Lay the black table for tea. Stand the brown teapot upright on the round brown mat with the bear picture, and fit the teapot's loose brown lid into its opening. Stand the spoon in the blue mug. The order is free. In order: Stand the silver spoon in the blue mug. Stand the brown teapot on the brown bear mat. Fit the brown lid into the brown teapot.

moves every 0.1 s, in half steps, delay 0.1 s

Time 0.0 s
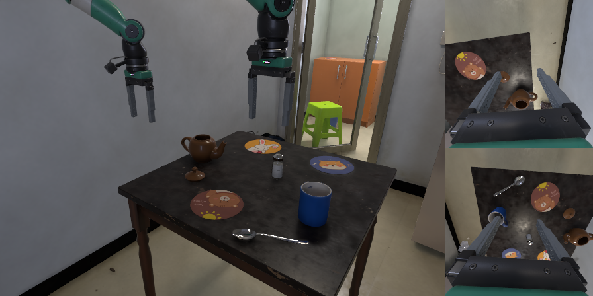C523 R527554418500600500423500564080e485449406 L437568470500600500423500563080e396463462

hold
B502497502
B507488509
B514476517
B520465526
B526456532
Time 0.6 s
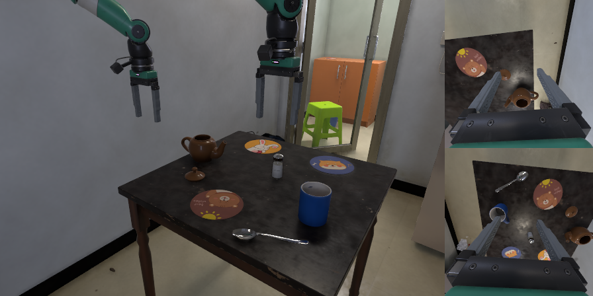C523 R536554423500600500420500560080e495449409 L445568471500600500420500560080e404463461

B530449537
B533445540
B534445541
B533447540
B529452536
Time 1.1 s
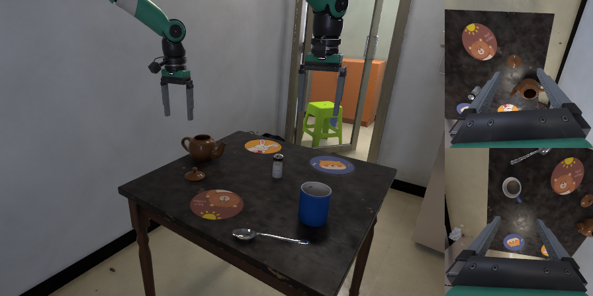C523 R567554440500600500412500548080e528449421 L470568475500600500412500548080e430463459

B524459531
B518469523
B512480515
hold
hold
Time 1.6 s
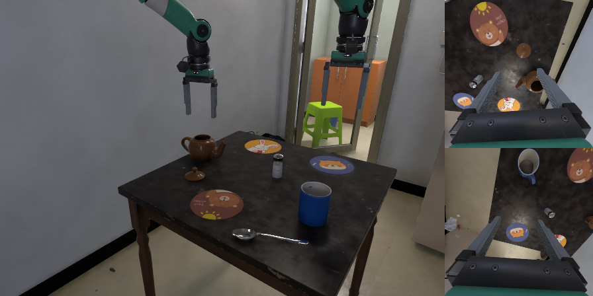C523 R582553451500600500409500541080e544449429 L482568478500600500409500541080e444463460

hold
hold
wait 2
L501500502
L504500511504498499500
L510498531510498494500
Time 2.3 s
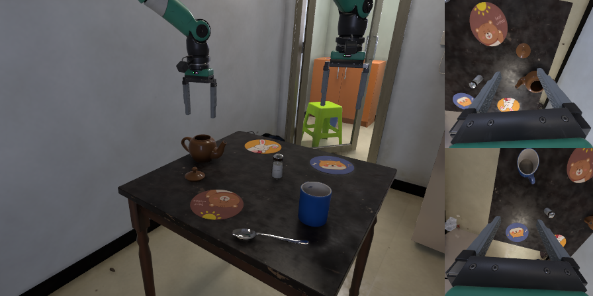C523 R581554451500600500409500542080e544449429 L482568478500600500409500541080e444462460

L517496555519496488500
L525492580528494483500
L534486605534494478500
L542474623540494471500
L549460637544496465500
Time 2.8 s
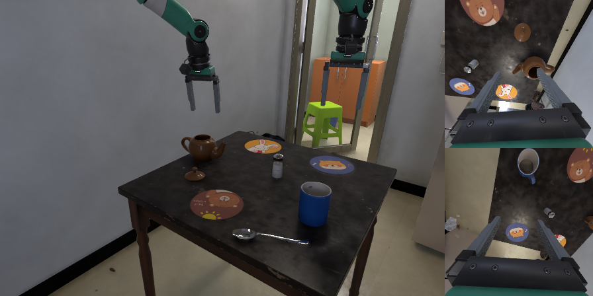C523 R581554451500600500409500542080e544449429 L487566494511598518408503538080e442462462

L556444643550498459500
L563428645553504454500
L568410635551510450500
L569396617548520447500
L568386592545528446500
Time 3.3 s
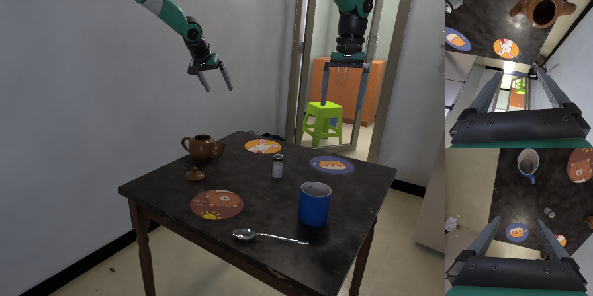C523 R581554451500600500409500542080e544449428 L500551526542575551412519544080e439462468

L565384563540538448500e469506525
L562382532535548452500e469504525
L554388500529558459500
L538396472526568466500
L520408453525574477500
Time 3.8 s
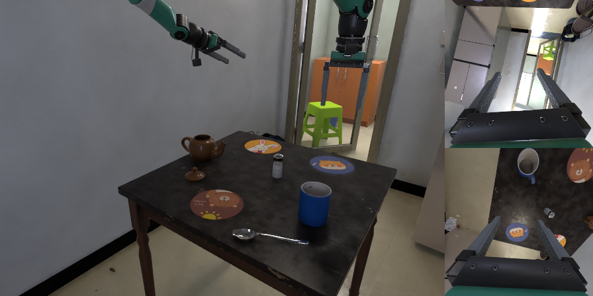C523 R581554451500600500409500542080e544450428 L514526536581538545443530576080e432463474

L498420445531578490500
L474438444533580502500
L445456453537578513500
L419476467538572526500
L394494481537566535500
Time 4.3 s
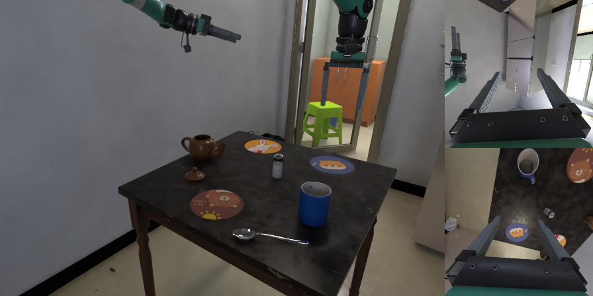C523 R581554451500600500409500542080e544450428 L510511525595532499498509600080e423462480

L376508495534556543500
L364514508528548545500
L358518515523538547500
L359516519516530547500
L370512519511520545500
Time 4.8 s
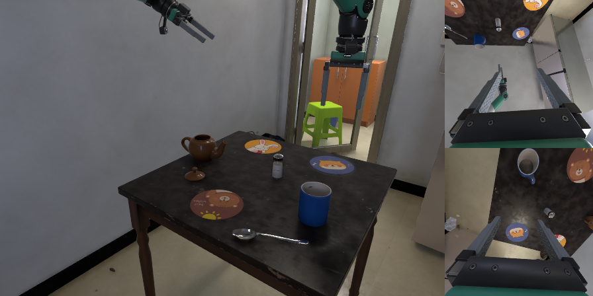C523 R581554451500600500409500542080e544450428 L481513525574563477536492593080e416461485

L384506517506514538500
L406502513503510531500
L428500509502506523500
L457498504502504516500
L477498502
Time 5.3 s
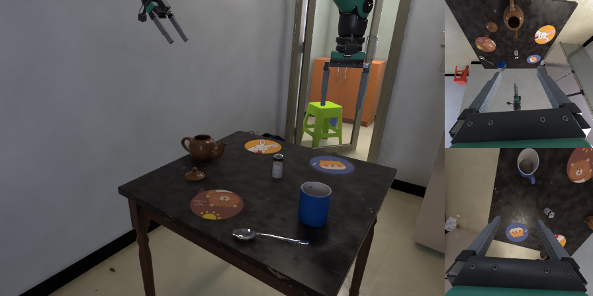C523 R581554451500600500409500542080e544450428 L459514528553580474545499589080e412461486

hold
hold
hold
hold
R499502498
R499510492499504498500
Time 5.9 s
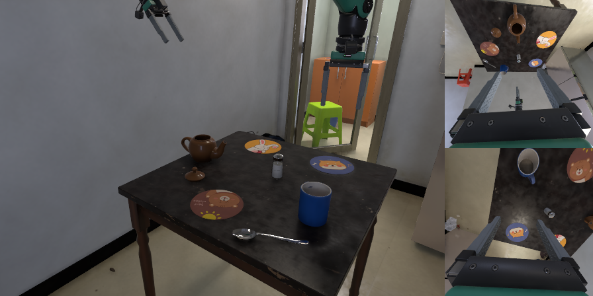C523 R581554451500600500409500542080e543450428 L457514528551582474546500589080e412461487

R499520481501510497500
R498532468502518495500
R496542457504524494500e475544465
R492550447503528492500e460558453
R485556435503534490500
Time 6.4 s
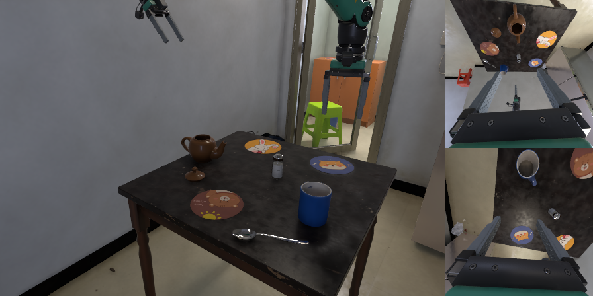C523 R580561444504600502416502554080e539457422 L457514528551582474546500589080e412461487

R478558427504538488500
R468558418506544487500
R456554414507546484500
R445546410507550484500
R435538410507550484500
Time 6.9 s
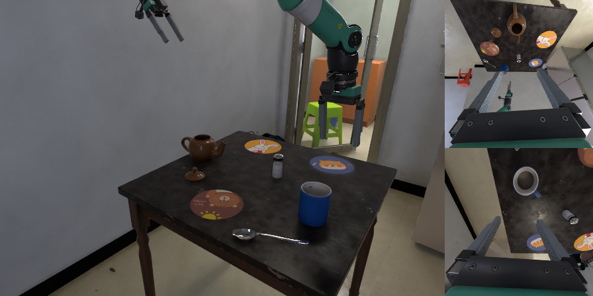C523 R573573425514599503439506579080e521472408 L457514528551582474546500589080e412461487

R427526413507552484500
R420514417507550484500
R416500423507550484500
R415488430507548484500
R417478440507546484500
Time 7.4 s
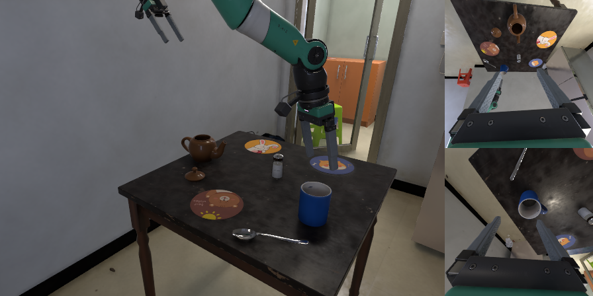C523 R555576407526596501476506597080e492478397 L457514528551582474546500589080e412461487

R421472451508542486500
R430468459508538486500
R439466466506532489500
R449468475505526490500
R460472481503520492500
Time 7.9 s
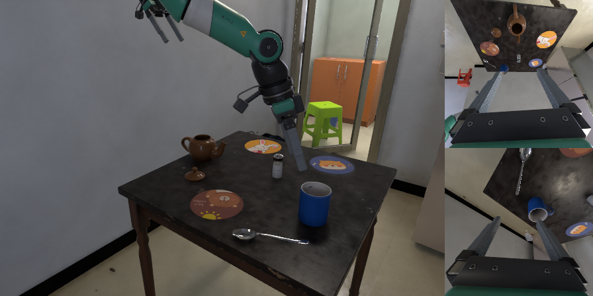C523 R539568397535594497505501600080e468474396 L457514528551582474546500589080e412461487

R472478488502516495500
R484486493
hold
hold
hold
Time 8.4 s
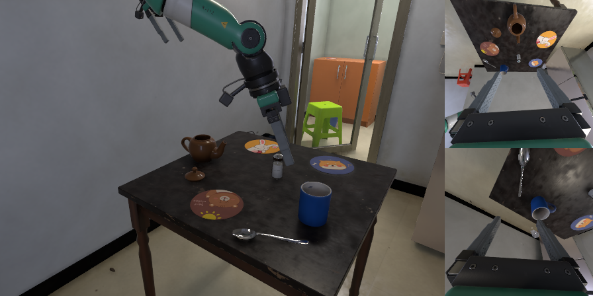C523 R535565396537593496512500599080e463472396 L457514528551582474546500589080e412461487

R500502500 L500502500
R500508500e501506502 L500508500e501504502
R500518500e501518502 L500518500e501516502
R502532499e500532500 L500532500e501532502
R500546500e500544500 L500546500e501544502
R499556498e504550500 L500558500e501548502
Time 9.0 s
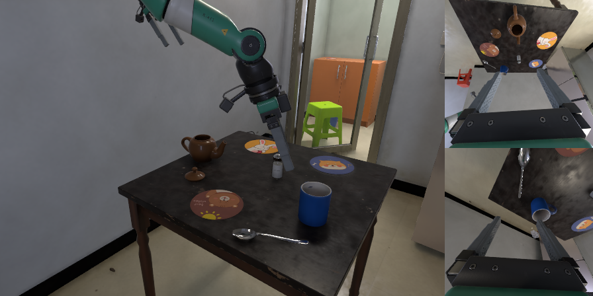C523 R535571396537593496512500599080e463477396 L457519528551582474546500589080e412465487

R500558500e504550500 L500558500e501548502
R500554500e502548499 L500552500e501548502
R500550500e500548500 L500548500e500548500
R500548500e500548500 L500548500e500548500
R500546500e498548501 L500546500e501548502
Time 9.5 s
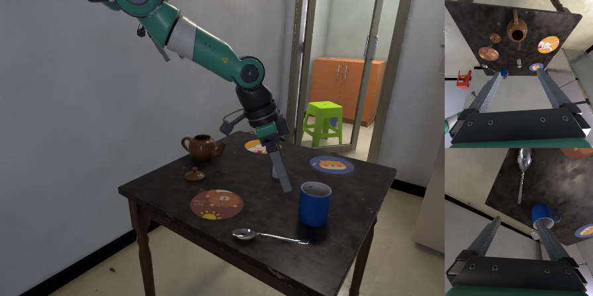C523 R535583396537593496512500599080e464488397 L457532528551582474546500589080e412476487

R500546500e497548499 L500548500e501548502
R500548500e497548499 L500548500e501548502
R500550500e500548500 L500550500e501548502
R500550500e500548500 L500548500e501548502
R500548500e500548500 L500548500e501548502
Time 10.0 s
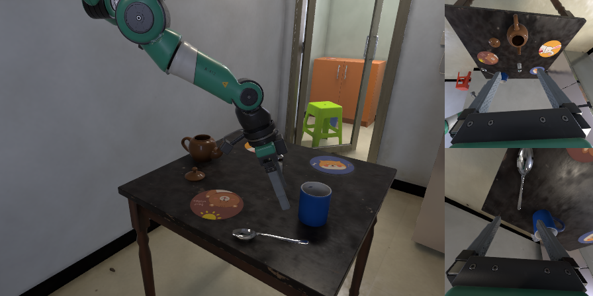C523 R535594396537593496511500599080e464499397 L457543528551582474546500589080e412487487

R500546500e497548499 L500546500e500548500
R500546500e497548499 L500548500e500548500
R500546500e497548499 L500546500e500548500
R500548500e498548501 L500546500e501548502
R500542500e496546500 L500540500e500548500
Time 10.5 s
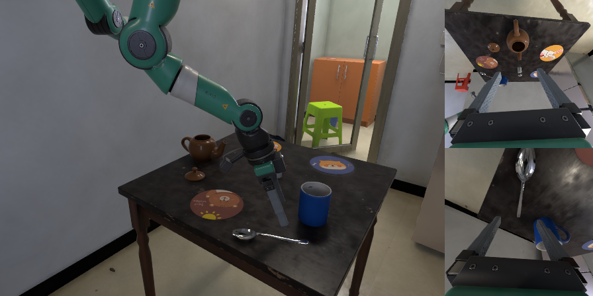C523 R535605396537593496511500599080e464510397 L457553528551582474546500589080e412498487

R500532500e491540499 L500532500e500544500
hold
hold
hold
hold
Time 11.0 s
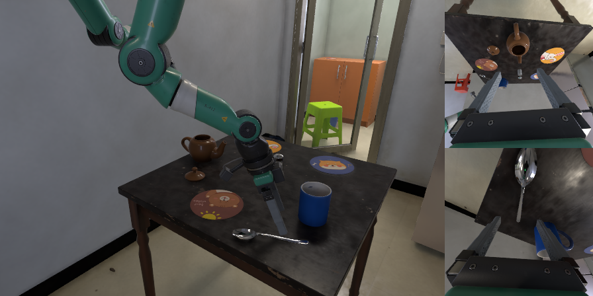C523 R535609396537593496512500599080e463515397 L457557528551582474546500589080e412504487

L500502500
hold
R500502500500500500484
R500504500
R502508499501500502470
R502514499500500506500
R504520500502500510486
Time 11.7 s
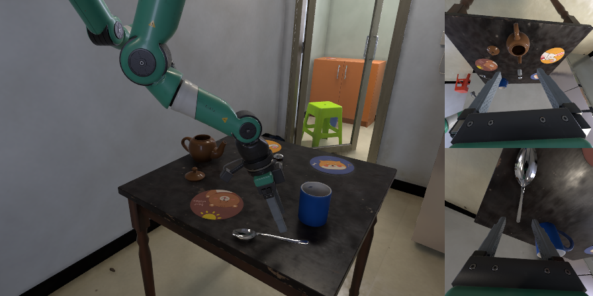C523 R535610396537593496512500599048e464516397 L457557528551582474546500589080e412504487

R504524500501500513500
R506528500501500514494
R504530500501500514500
R504530500501500514500
R504530500501500514500
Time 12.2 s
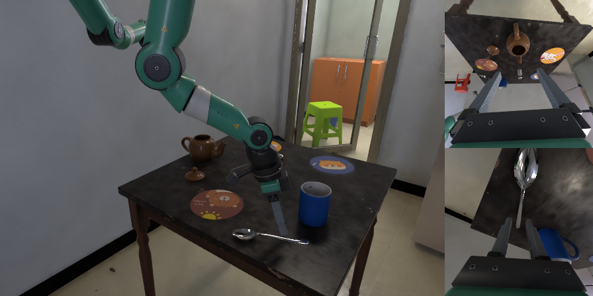C523 R536616396527596497512500599031e473519398 L457557528551582474546500589080e412504487

R504530500501500514500
R504528500501500514500
R504526500503500512500
R504520500502500510500
R503516501501500508500
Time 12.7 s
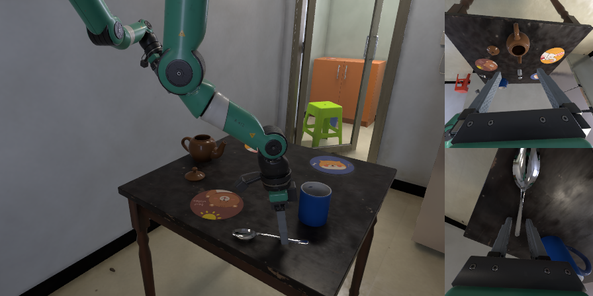C523 R537622396517599498511500599031e483521398 L457557528551582474546500589080e412504487

hold
hold
hold
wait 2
R500502500500500500492
R499502498500500500470
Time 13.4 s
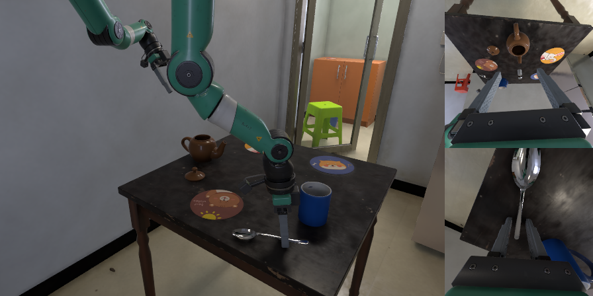C523 R538624396514599498511500599031e485521398 L457558528551582474546500589080e412504487

hold
R499502498
R500502500
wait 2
R502492499499500498500
R504480499500500494500
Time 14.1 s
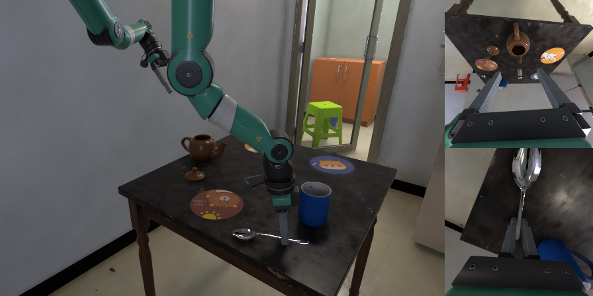C523 R538624396514599498511500599010e484521398 L457558528551582474546500589080e412504487

R506460498499500487500
R510444498499498481500
R517430500498496477500
R527424502498492473500
R539428506497490471500
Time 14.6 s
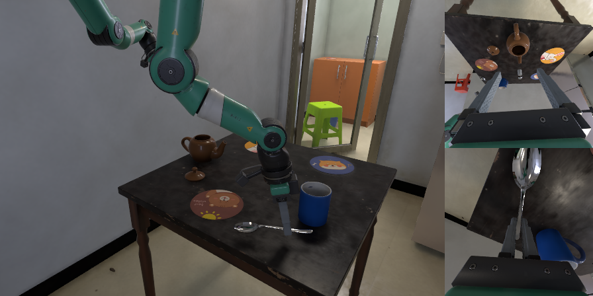C523 R540613396526597498510500600010e472519398 L457558528551582474546500589080e412504487

R546436512498490468500
R551444515498490468500
R551448515501490470500
R551448515501490470500
R551446516499490470500
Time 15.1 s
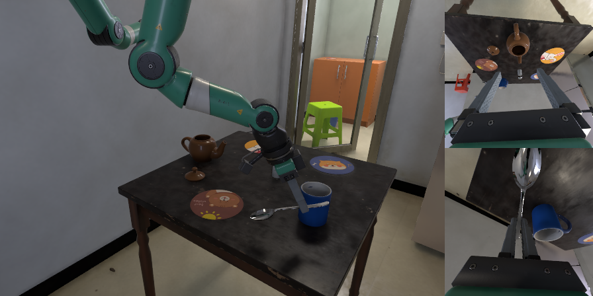C523 R550599398548588500502499600010e466517397 L457558528551582474546500589080e412504487

R545448517499490470500
R539450517499490470500
R531456520501490470500
R526460522501490470500
R520462524503490469500
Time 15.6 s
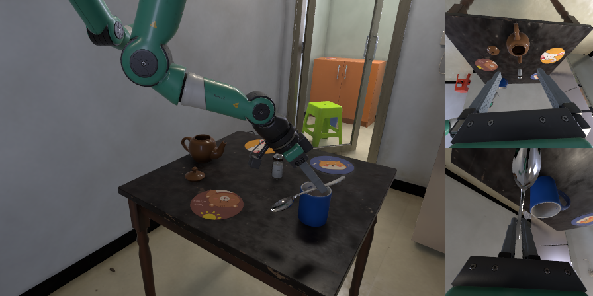C523 R560588402567574504494500600010e463515395 L457558528551582474546500589080e412504487

R517462526503490469500
R513462527503490469500
R510462526504490471500
R508462527505490470500
R506460526505490470500
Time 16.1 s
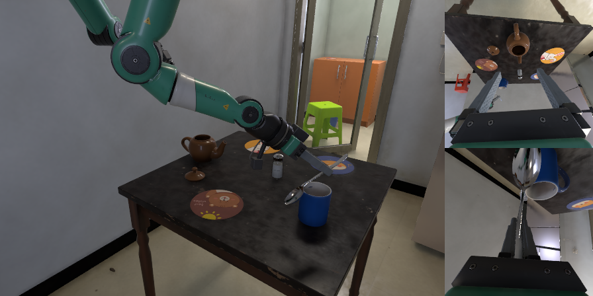C523 R563579408582556511486500599010e460514392 L457558528551582474546500589080e412504487

R504460526505488470500
R502456527505488470500
R502456527505490470500
R499458526508490471500
R506462526508492471500
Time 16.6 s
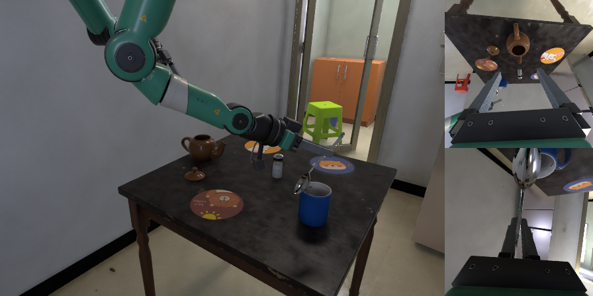C523 R564569414591535521478500598010e458513390 L457558528551582474546500589080e412504487

R513468527506492472500
R522476528507492474500
R526486528506494476500
R524492523506494483500
R519494516504496488500
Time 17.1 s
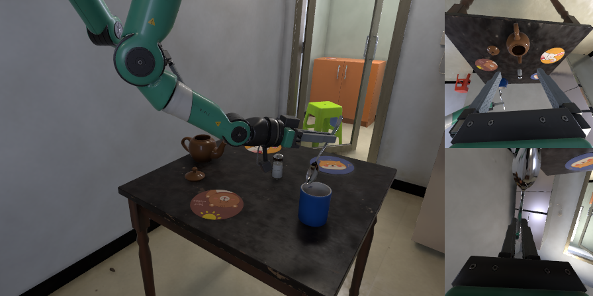C523 R567564420595514527472500596010e465516389 L457558528551582474546500589080e412504487

R510498509
R504500505
hold
hold
R500502500
R502506499
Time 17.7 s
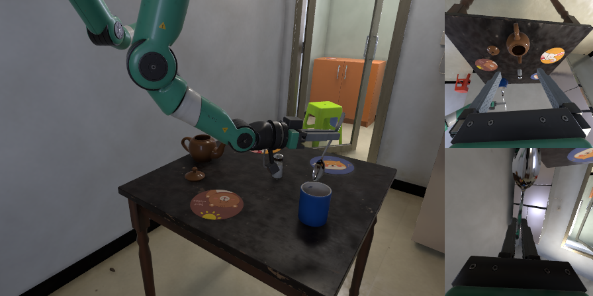C523 R569563421595511529471500596010e467516390 L457558528551582474546500589080e412504487

R502510499498500501500
R502516499499500503500
R500520500
R500524500500500504500
R502530499498500505500
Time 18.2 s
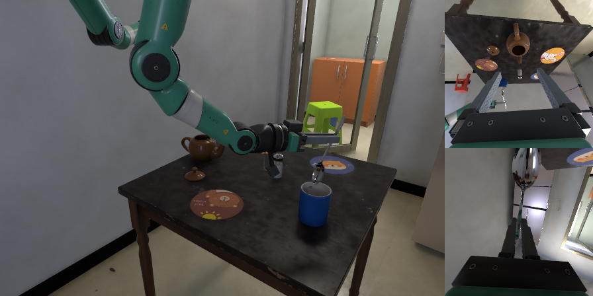C523 R570566421595512529471500596010e469517390 L457558528551582474546500589080e412504487

R502534499498500505500
R503536501498500505500
R504538500498500507500
R503538501498500507500
R503536501498500507500
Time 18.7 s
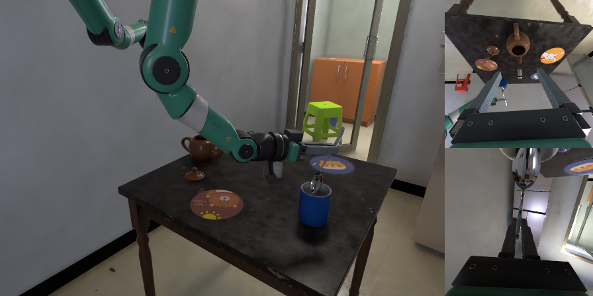C523 R570574421594516529471500596010e474519392 L457558528551582474546500589080e412504487

R503536501497500508500
R503536501497500508500
R503536501497500510500
R503536501497500510500
R505536502497500510500
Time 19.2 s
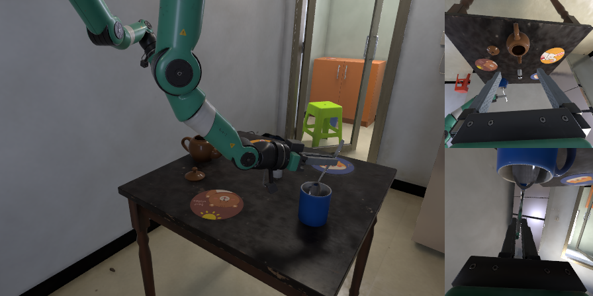C523 R571582422593522528471500596010e479520393 L457558528551582474546500589080e412504487

R505536502497500510500
R508534503497500510500
R505532502497500510500
R505526502498500507500
R504522500498500505500
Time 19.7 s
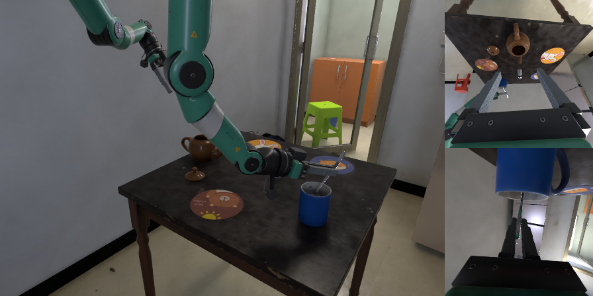C523 R572590422592529528471500596010e485521395 L457558528551582474546500589080e412504487

R504516500498500505500
R504512500
hold
hold
hold
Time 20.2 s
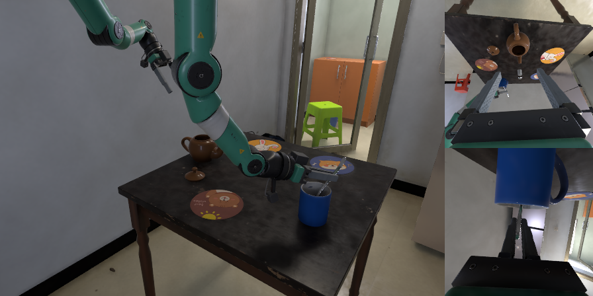C523 R573593422591532528471500596010e487521396 L457558528551582474546500589080e412504487

hold
hold
R500500500500500500514
R500500500500500500508
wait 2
R500500500500500500514
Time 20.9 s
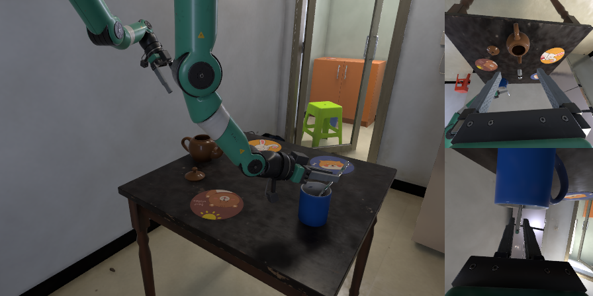C523 R573593422591532528471500596018e487521396 L457558528551582474546500589080e412504487

hold
hold
hold
R500500500500500500508
hold
